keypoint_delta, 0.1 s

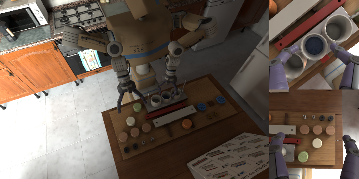R -63 704 382, 19 84 -50, -94 0 -35, 126, tips 0 -74 146, 0 74 147. L 153 855 550, -11 91 -39, -96 0 27, 71, tips 0 44 146, 0 -44 147. Base. Camera 963, -6 82 57, 100 7 0

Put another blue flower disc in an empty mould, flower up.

R500500500500500500500500500t500500500i500500500 L505486498495500502504500499t500501500i500500500
